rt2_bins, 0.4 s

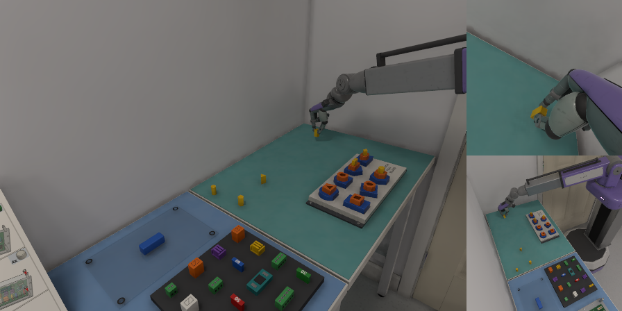R 797 -269 794, 0 0 -100, 96 -29 0, 0, tips 15 37 122, 16 61 122, 7 32 71, -8 28 65, -17 31 57. Base. Camera 280 704 1272, 63 -62 -47, -72 -69 -6

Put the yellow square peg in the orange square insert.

0 120 137 147 127 127 147 255 128 128 128 128 128 128 128 128 128 128 128 128 128 128 128 128 128 128
